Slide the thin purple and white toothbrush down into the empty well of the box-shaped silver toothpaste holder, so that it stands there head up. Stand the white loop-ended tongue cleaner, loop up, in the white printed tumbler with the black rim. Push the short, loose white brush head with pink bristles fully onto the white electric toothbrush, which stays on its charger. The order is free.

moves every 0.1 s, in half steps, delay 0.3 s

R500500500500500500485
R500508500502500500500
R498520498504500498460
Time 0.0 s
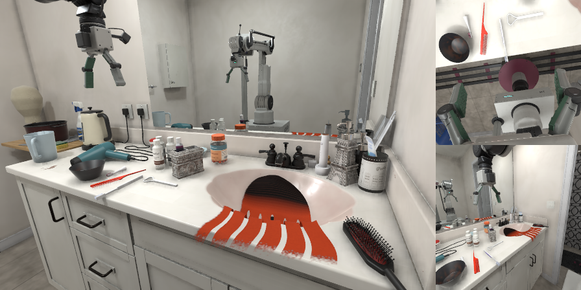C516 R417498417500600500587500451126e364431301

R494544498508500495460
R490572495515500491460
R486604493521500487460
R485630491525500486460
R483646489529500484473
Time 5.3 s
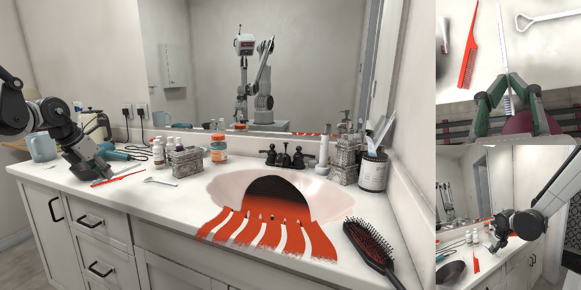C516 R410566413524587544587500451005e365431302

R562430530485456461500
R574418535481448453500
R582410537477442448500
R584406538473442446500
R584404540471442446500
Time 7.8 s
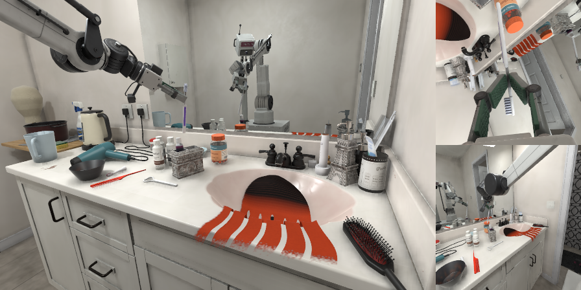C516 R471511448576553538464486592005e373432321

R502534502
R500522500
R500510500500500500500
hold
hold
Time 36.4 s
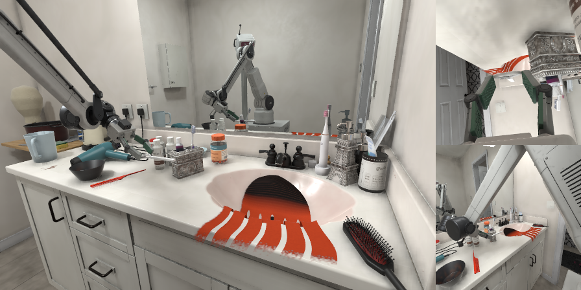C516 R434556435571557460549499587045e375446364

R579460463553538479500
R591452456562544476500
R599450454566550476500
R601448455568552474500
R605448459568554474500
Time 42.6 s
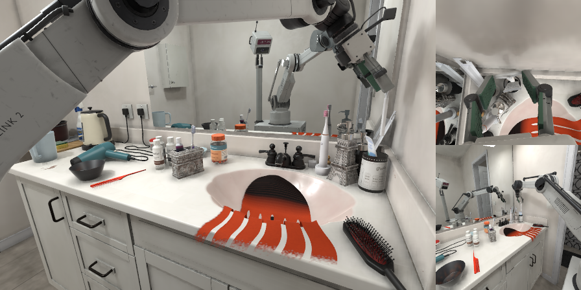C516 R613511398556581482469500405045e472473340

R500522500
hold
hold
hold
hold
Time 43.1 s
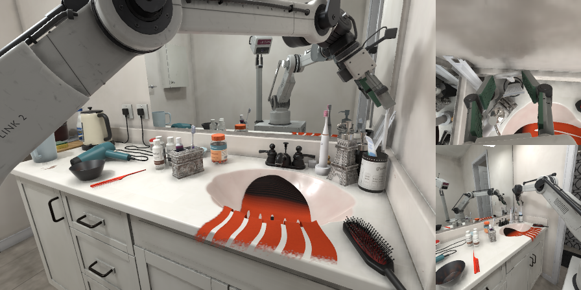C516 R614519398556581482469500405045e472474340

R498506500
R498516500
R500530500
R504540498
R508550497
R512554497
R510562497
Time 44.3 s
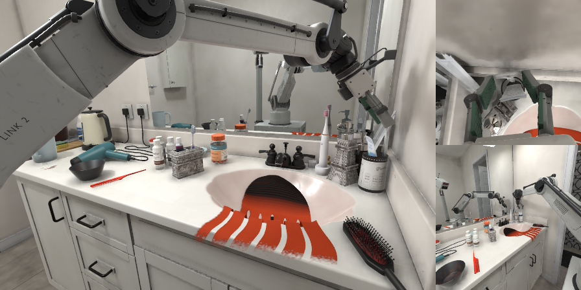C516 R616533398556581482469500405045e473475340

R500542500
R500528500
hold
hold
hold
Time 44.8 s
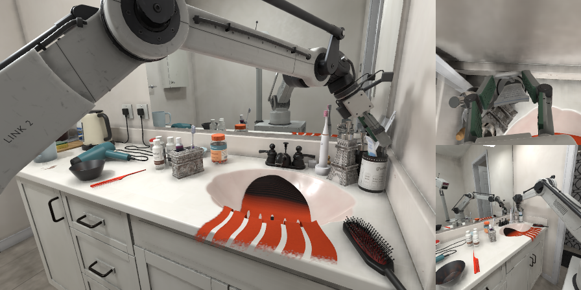C516 R616545398556581482469500405045e474477341

hold
R500500500500498500515
R500500500500498500510
hold
hold
R496496502
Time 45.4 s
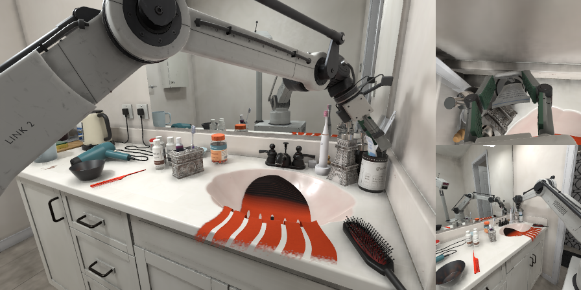C516 R616547398556581482470500405047e474477341

R492490501
R486474505
R476456506
R465436512500500500508
R455414513
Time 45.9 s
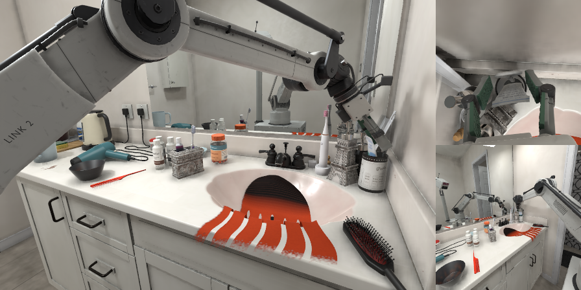C516 R615546398556581483470500405056e473476340

R449396517500500500519
R445384518
R445382516500500500516
R449388515
R457406513500500500508
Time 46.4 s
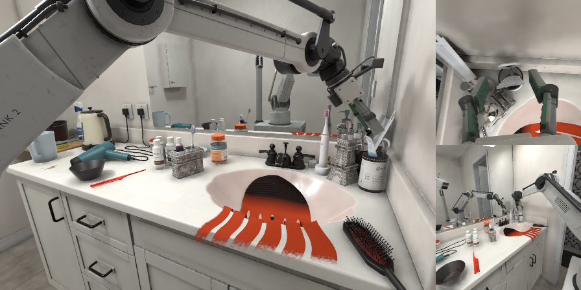C516 R607531400556581483470500405075e466468339

R467430510
R480456507
R490478501
hold
R500498500
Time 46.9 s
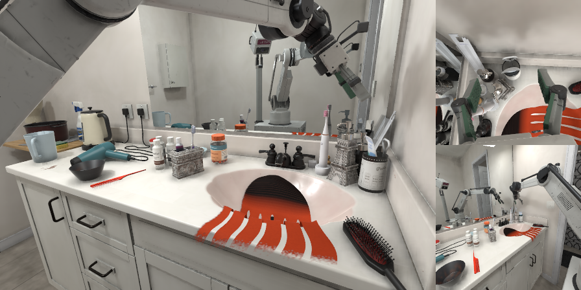C516 R598511403556581483470500405090e460462338

hold
hold
hold
hold
hold
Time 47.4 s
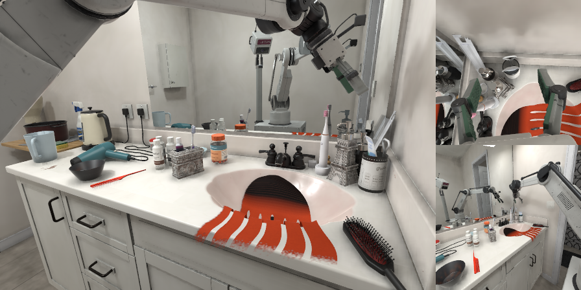C516 R597509403556581483470500405090e460462338

hold
hold
hold
hold
hold
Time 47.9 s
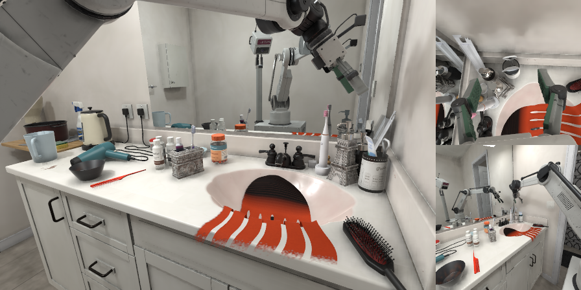C516 R597509403556581483470500405090e460462338

done
